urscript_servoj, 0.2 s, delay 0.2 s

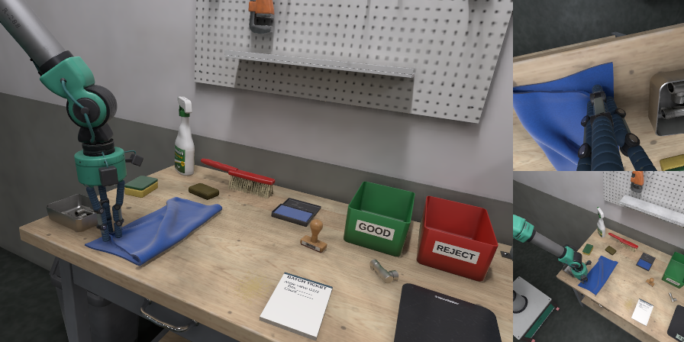R joints -33 30 36 77 -1 33 93, 677 422 22, 6 3 -100, -86 -51 -7, 17. Torso joints 239. Camera 1276 -103 468, -39 86 -34, 90 44 8
servoj([-0.5800, 0.5289, 0.6228, 1.3426, -0.0098, 0.5775, 1.6181])
rq_move(221)
set_torso([0.239])

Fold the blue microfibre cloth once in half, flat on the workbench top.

servoj([-0.5799, 0.5329, 0.6228, 1.3355, -0.0121, 0.5601, 1.6199])
rq_move(238)
